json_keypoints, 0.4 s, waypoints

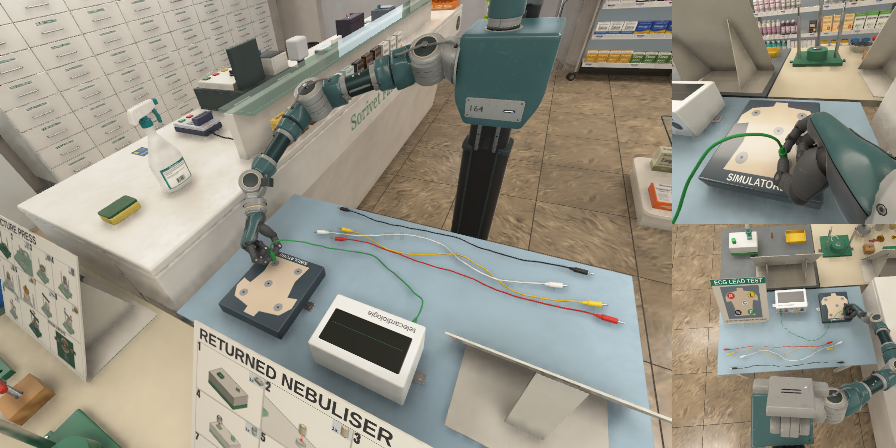R 584 -391 52, 6 66 -75, 100 -8 1, 0, tips 17 36 106, 19 58 108, 6 45 62, -10 43 56, -22 42 51. Base. Camera 965 116 669, -61 -45 -66, -51 85 -12
{"arm": {"points": [576.4, -469.7, 142.4, 573.6, -389.9, 52.2, 593.9, -391.5, 52.5], "thumb": [17.1, 36.2, 106.1], "index": [18.8, 58.4, 107.7], "middle": [6.3, 44.7, 62.5], "ring": [-10.4, 43.0, 55.9], "little": [-21.7, 41.7, 51.1]}, "base": [0.0, 0.0, 0.000]}

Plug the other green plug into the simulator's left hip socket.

{"arm": {"points": [576.0, -469.6, 137.6, 573.3, -389.9, 47.4, 593.4, -391.4, 47.7], "thumb": [18.1, 44.3, 101.4], "index": [20.2, 49.5, 102.7], "middle": [6.3, 44.8, 62.4], "ring": [-10.5, 43.3, 55.6], "little": [-21.2, 41.4, 51.3]}}
